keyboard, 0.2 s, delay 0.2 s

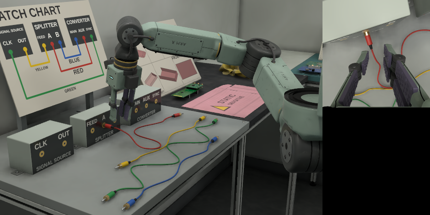R -121 400 1184, -15 98 16, 76 1 65, 28. Camera 489, 0 31 95, 100 0 0

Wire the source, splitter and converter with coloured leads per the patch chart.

> d12 r4 w5 i3 e7 j2
